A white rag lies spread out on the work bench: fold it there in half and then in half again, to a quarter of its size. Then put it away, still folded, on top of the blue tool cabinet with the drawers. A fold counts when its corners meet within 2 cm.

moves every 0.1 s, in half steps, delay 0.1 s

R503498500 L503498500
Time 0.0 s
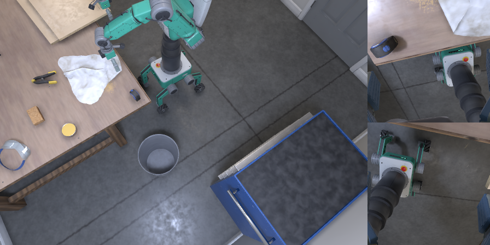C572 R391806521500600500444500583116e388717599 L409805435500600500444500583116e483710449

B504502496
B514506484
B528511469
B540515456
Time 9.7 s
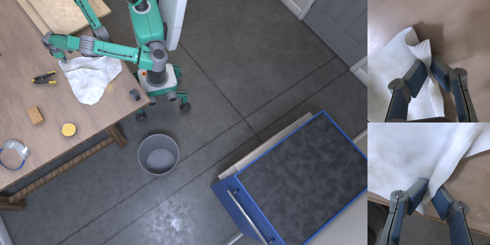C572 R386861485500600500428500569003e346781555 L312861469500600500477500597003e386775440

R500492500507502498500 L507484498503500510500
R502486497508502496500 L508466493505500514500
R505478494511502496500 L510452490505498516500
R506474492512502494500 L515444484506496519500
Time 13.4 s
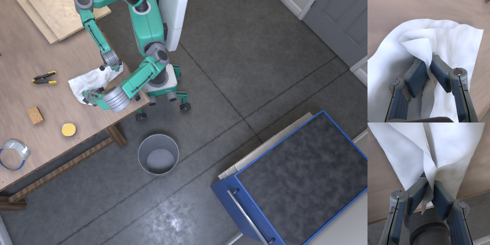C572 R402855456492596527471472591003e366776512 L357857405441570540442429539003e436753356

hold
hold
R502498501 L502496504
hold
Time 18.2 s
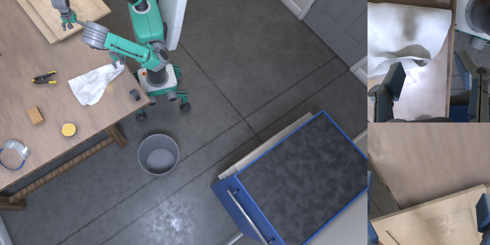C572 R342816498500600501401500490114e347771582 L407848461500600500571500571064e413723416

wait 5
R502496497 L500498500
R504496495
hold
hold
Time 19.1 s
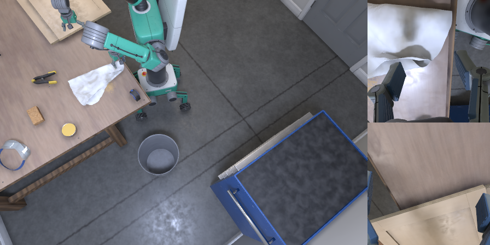C572 R342816498500600501401500490114e347771581 L407848461500600500571500571064e413723416

hold
L503520500
L501540498
L501546498e469530532
L503540500e472528524
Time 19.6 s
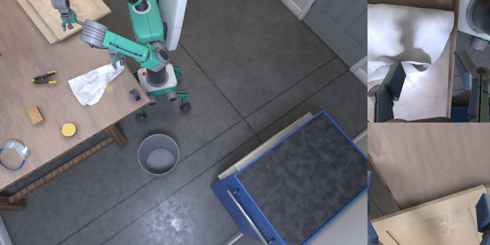C572 R342816498500600501401500490114e347771581 L407854461500600500571500571064e408726422

L504530498e479522522
L503518500e486514515
L503512500e490512507
L503508500e492510504
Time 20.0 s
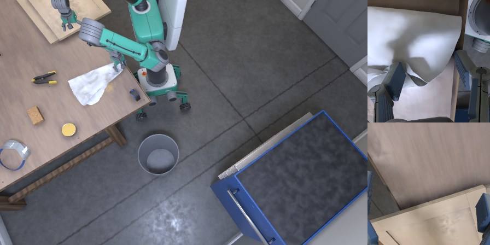C572 R342816498500600501401500490114e347771581 L407860461500600500570500571064e405729426

R501498498 Le493508500
L503506500
L504506498502500497497
L506506499502500497508
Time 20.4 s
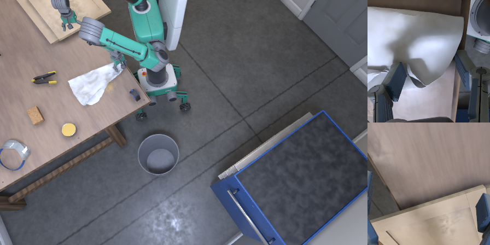C572 R342816498500600501401500490114e347771581 L407861461499600499570502571063e405729427

hold
hold
L504504501
hold
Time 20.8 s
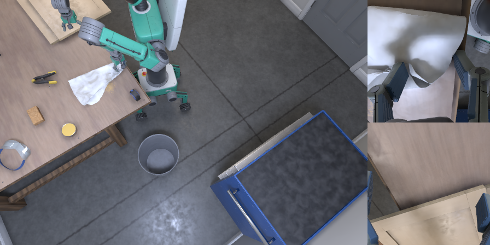C572 R342816498500600501401500490114e347771581 L407861461499600499570501571061e405729426

hold
hold
L506504499501500498492
L504504498
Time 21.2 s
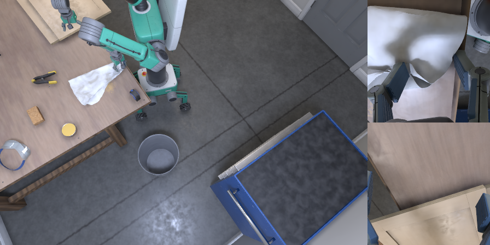C572 R342816498500600501401500490114e347771581 L407861461499600499570501571061e405729426

hold
hold
hold
hold
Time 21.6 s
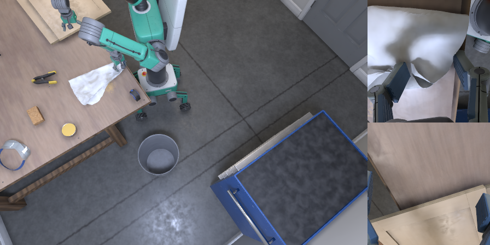C572 R342816498500600501401500490114e347771581 L407861461500600500570501571053e405729426

hold
hold
hold
hold
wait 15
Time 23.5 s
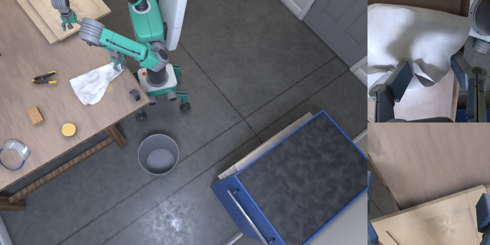C572 R342816498500600501401500490114e347771581 L407861461500600500570500571053e405730426

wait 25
L501504498500500500490
L501504496
L498504493500500500490
L494504491
L493504490500500500490
L493504490500500500490
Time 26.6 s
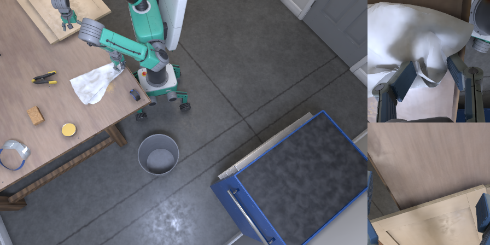C572 R342816498500600500401500490114e347771581 L406861460500600500570500571044e405730424

L493504490499500502490
L493504490499500502500
L493504490
L493504490499500502490
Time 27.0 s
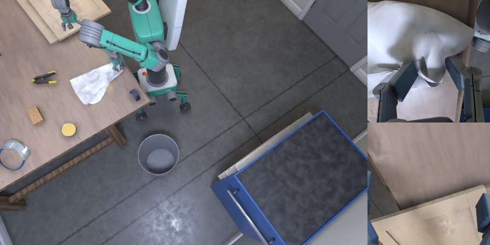C572 R342816498500600500401500490114e347771581 L405861459501600501571499571035e405730422

L491504488498500503490
L491504488499500502490
L491504488499500502490
L493504490499500502490
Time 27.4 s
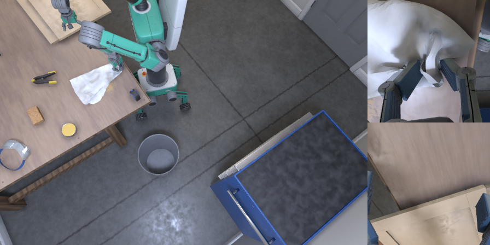C572 R342816498500600500401500490114e347771581 L404861458501600501571499571027e405730421

L493504490
L491504488499500502490
L492504491499500502490
L493504492499500502490
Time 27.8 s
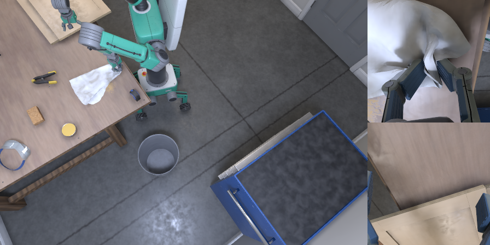C572 R342816498500600500401500490114e347771581 L402861456501600501571499571013e405730420

L498504496499500502493
L500504497499500502494
L501504498500500500495
hold
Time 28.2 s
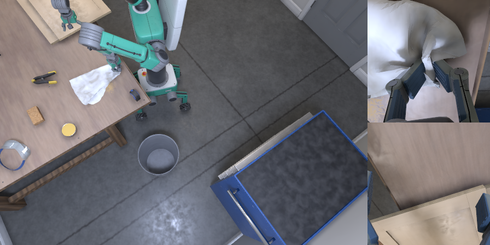C572 R342816498500600501401500490114e347771581 L402861456500600500571500571006e405730420

hold
hold
hold
hold
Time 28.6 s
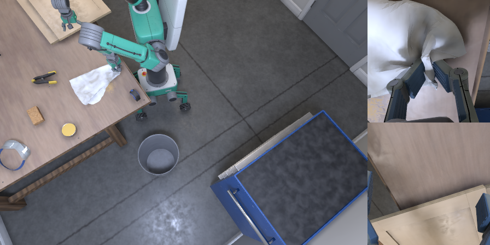C572 R342816498500600501401500490114e347771581 L402861456500600500571500571005e406730420

hold
hold
hold
L501494496504498498490
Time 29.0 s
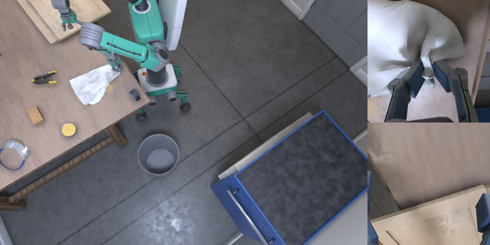C572 R342816498500600501401500490114e347771581 L402860456500600500571500571004e406729420

L499480494508498496500
L497468490511500496500
L494458488511500496500
L490448483512500494500
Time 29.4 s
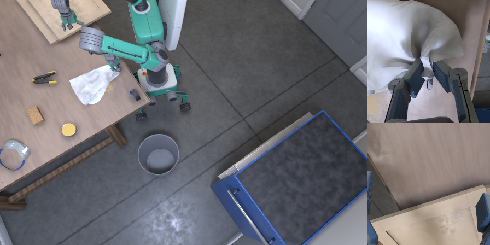C572 R342816498500600500401500490114e347771581 L401856455502600506570494571004e410728407

L483442475515498494500
L475438467516498492500e549530370
L470436460516496492500e553540375
L463436450517496490500
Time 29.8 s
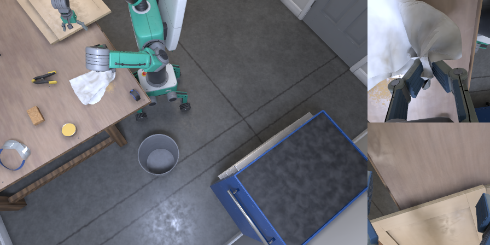C572 R342816498500600500401500490114e347771581 L396843449507598517569483571004e422733381

L456438442517496490500
L448448436517496488500
L442458430517494488500
L438474426515494486500
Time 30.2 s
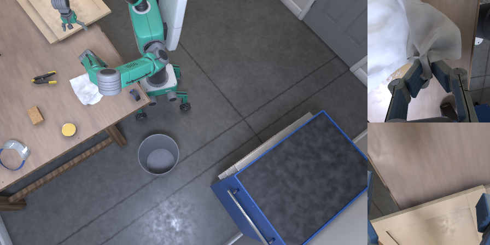C572 R342816497500600501401500490114e347771581 L386831436514594530564469570004e432742364

L434488424515494486500e499554467
L438504426515494486500e484558478
L441518429514494485500e473556490
L446532435512494484500
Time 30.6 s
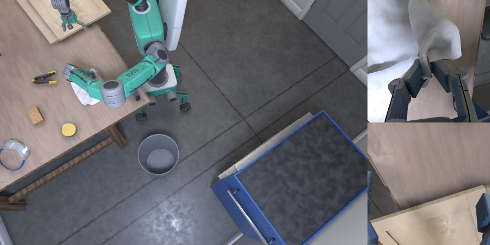C572 R342816497500600501401500490114e347771581 L374829421520589541558455568004e432751359

L450542443511494486500
L459548452510496487500
L465552459510496487500
L473552470510498487500
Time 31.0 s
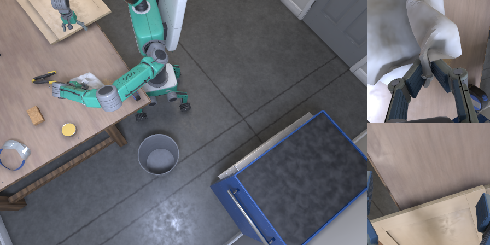C572 R342816497500600501401500490114e347771581 L362840406529581551549441565004e422765360

L478550479508498489500
L485544486506498489500
L493538492506498489500
L498532496506500492500
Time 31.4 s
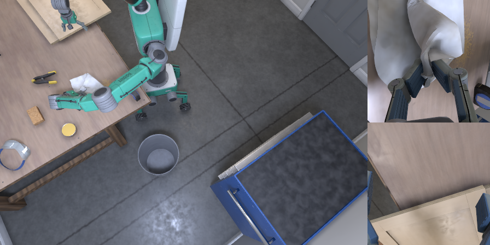C572 R342816497500600501401500490114e347771581 L358851401536574557542433561004e415775363

L498526499505500494500
L500514500
L500502503501500498500
hold
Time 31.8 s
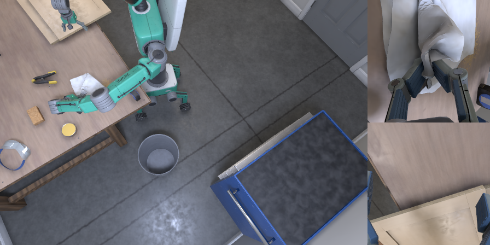C572 R342816497500600501401500490114e347771581 L357856400539571559539429559004e413779365

hold
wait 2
L502494504
hold
hold
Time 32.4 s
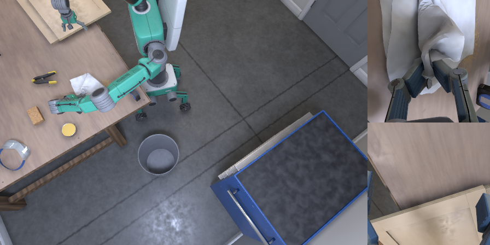C572 R342816497500600501401500490114e347771581 L357856400539571559539429559004e413779365

hold
L494496501
L488496496500500500514
L491496498
hold
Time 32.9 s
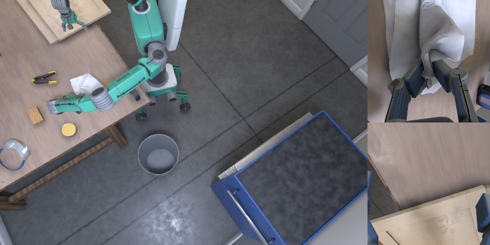C572 R342816497500600501401500490114e347771581 L355856399539570559539429559006e411780366

hold
L502496501498500499504
L495490494
L489484484500500500506
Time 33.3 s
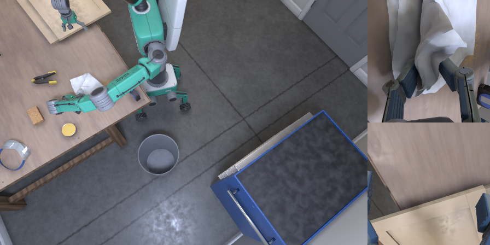C572 R342816497500600501401500490114e347771581 L355855399539570559539429559022e411780367

L481476476
L479472472497498500504
L487472480490486500500e501494498
L500474497484476498505
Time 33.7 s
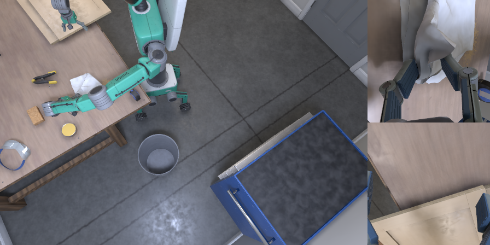C572 R342816497500600501401500490114e347771581 L350851393538571559538430561032e410779368

L506476502481470499500
L506478502480470500504
L506480502480470500500
L508482503478468499504
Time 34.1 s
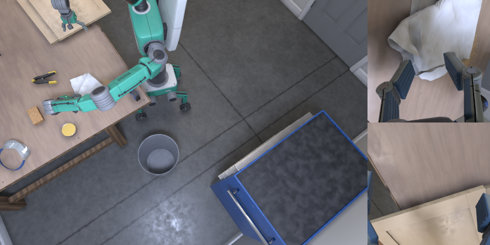C572 R342816497500600501401500490114e347771581 L351847393526579555522439576041e417770363

L511484506480468497500
L511486506481470499504
L512490504480470500500
L514492505478470499505
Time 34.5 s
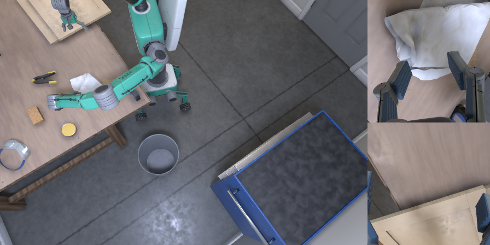C572 R342816497500600501401500490114e347771581 L353844394515587548501452588049e423760361

L516492505480470497500e514468501
L518494506481470499504
L518498506481470499500
L520500507480470497504
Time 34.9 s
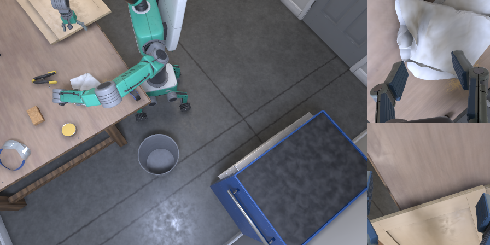C572 R342816497500600501401500490114e347771581 L356844394508592538482464592058e426754361

L521502508478470499500
L521502508478470499505
L522502507480470497500
L522502507480470497504
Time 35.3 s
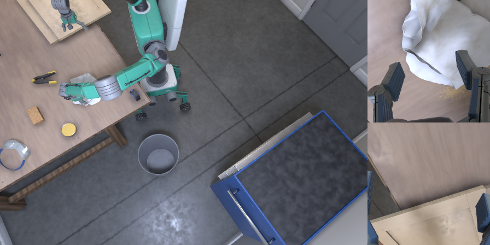C572 R342816497500600501401500490114e347771581 L360845396502597523458480589067e427741368

L522502507478470499500
L521500508478470499505
L521500508480470497500e480466557
L521502505481472499500
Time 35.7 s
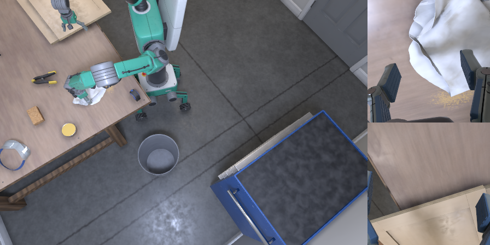C572 R342816497500600501401500490114e347771581 L365846397500600507439494579076e424731380

L515500504488482499500
hold
L502498501
L502498501500500500500
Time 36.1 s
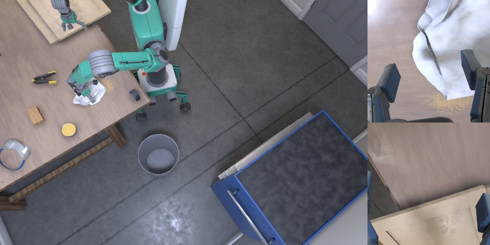C572 R342816497500600501401500490114e347771581 L367847398500600500430500572076e422729385

hold
L499496502500498500489
L481498496500486500500
L463502490500474500477
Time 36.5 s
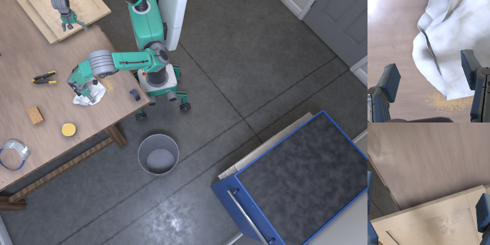C572 R342816497500600501401500490114e347771581 L366847397500600500429500570076e421729386

L451502486500468500500
L448500486499466502478
L450500487499466502500
L452504487500468500492
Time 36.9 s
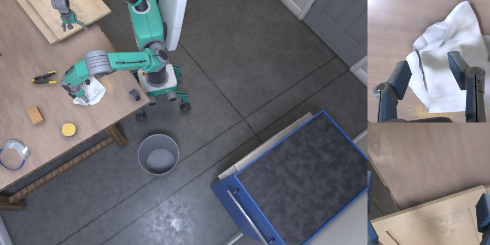C572 R342816497500600501401500490114e347771581 L357848395500600500416500554041e416732388

L458514489500472500500
L467528491499476502500e469540502
L482538494499486502500e472542497
L496542499e476536499
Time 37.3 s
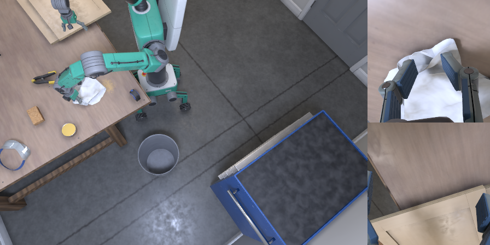C572 R342816497500600501401500490114e347771581 L347853392501600500406501533033e409741389

L502536501
L502524501
L502514501
L502506501
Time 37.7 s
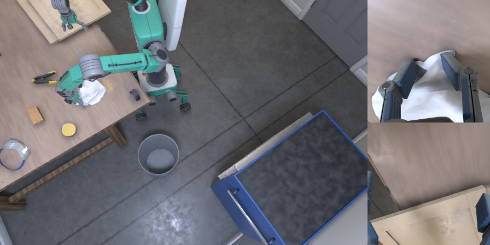C572 R342816497500600501401500490114e347771581 L346860391500600500405500532033e406744389

hold
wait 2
L502498501
hold
hold
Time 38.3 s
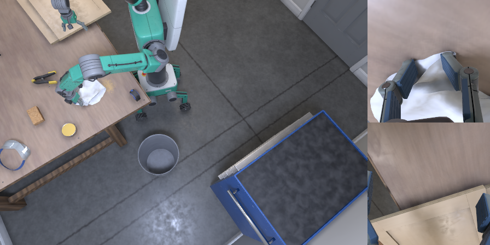C572 R342816497500600501401500490114e347771581 L346860392500600500405500532033e406745390

hold
L502496501
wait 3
L503498500500500500506
L503500500
L503504500
L502506501
hold
hold
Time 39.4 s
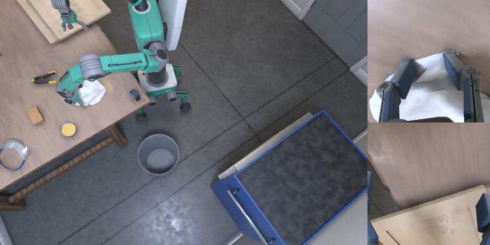C572 R342816498500600501401500490114e347771581 L346860392500600500405500532039e406745389

L504504501500500500506
L502504501
L500504500500500500506
L499504502
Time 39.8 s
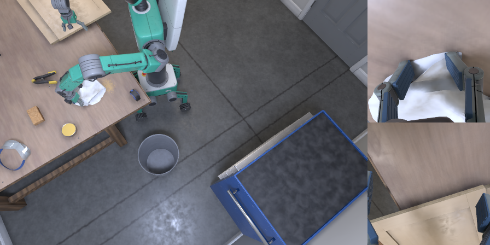C572 R342816498500600501401500490114e347771581 L346861392500600500405500533050e406745390

L498504503
L496504505
L495504504
L498500503
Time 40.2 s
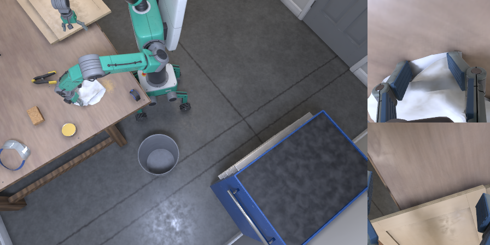C572 R342816498500600501401500490114e347771581 L345861392500600500405500533050e405746390

L499496502
L502484501
L503468500
L507452500
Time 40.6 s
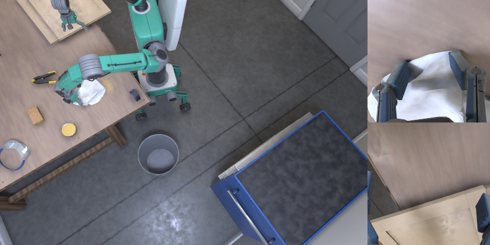C572 R342816497500600501401500490114e347771581 L344859392500600500405500533052e405745390

L515440504500502500507
L524446508500510500500
L536466509500522500513
L544484511500530500500e524484481
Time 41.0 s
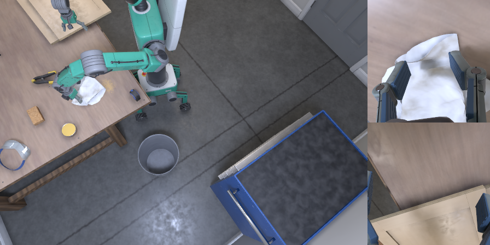C572 R342816498500600501401500490114e347771581 L349848393499600500408500540052e412735390

L550494513500532500519
L553496512500532500500
L555496513501532498504
L550494513501530498500
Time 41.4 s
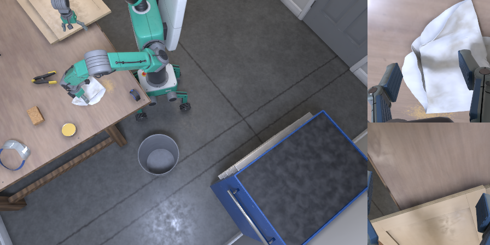C572 R342816497500600501401500490114e347771581 L360847396499600501421499561075e419731387

L547496510498528499500
L534496508498518499500
L516496505500508500500
hold
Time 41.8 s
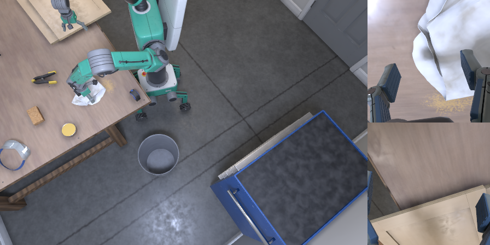C572 R342816497500600501401500490114e347771581 L367847398500600500431500572075e422728386

hold
hold
hold
L481500496500490500489
L456504489500482500472e474530495
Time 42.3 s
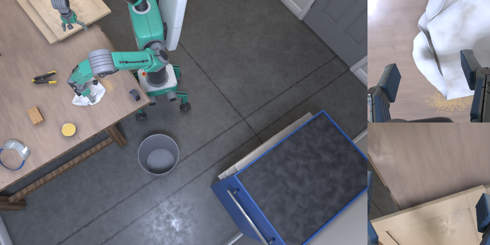C572 R342816497500600501401500490114e347771581 L367847397500600500430500571075e421729386

L436508485502476501500
L428510484502472501460
L434516486500472503500
L446526489500478503500
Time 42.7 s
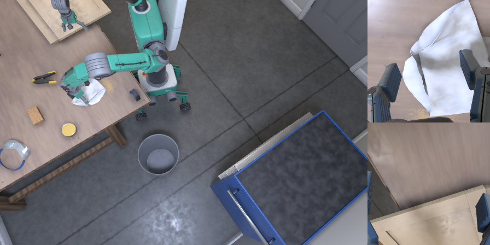C572 R342816497500600501401500490114e347771581 L354849394500600501419499559066e415735386

L469536495500488503500
L491540498
L502534501
L503522502
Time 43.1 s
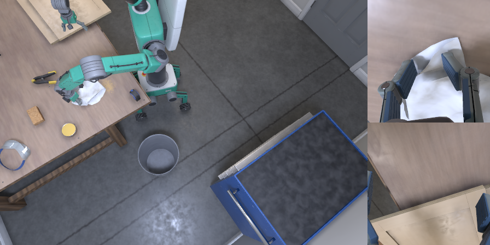C572 R342816497500600501401500490114e347771581 L346857392499600502413498550035e409743387

L502514501
L503506500
L503506500
L502506501500500500503
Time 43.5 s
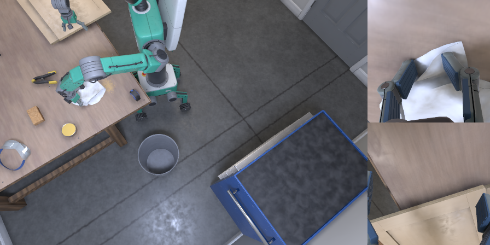C572 R342816498500600501401500490114e347771581 L346860392498600501413498550035e407745388

L502504501500498500500
L502504501500498500507
L500504500500496500500
L500504500500494500509
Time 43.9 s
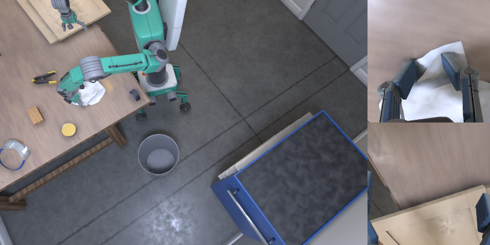C572 R342816498500600501401500490114e347771581 L346860392498600501413498549037e407745388

L499504502500492500500e495512496
L499504502500492500500
L499504502500494500500
L497502500500494500500
